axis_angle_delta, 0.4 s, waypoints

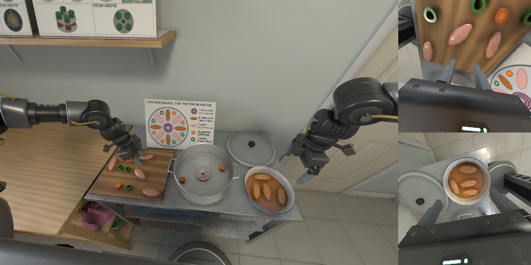R 439 -319 226, 0 0 -100, -100 2 0, 110. L 478 328 116, 3 -24 -97, 99 12 0, 42. Base. Camera 132 9 666, 71 7 -70, 10 -99 0

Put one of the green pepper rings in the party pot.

right position: 0.0 0.0 0.0
left position: -0.9 10.2 -5.3; rotation: 0.18 0.05 -0.98 3.4
base: 0.0 0.0 0.0
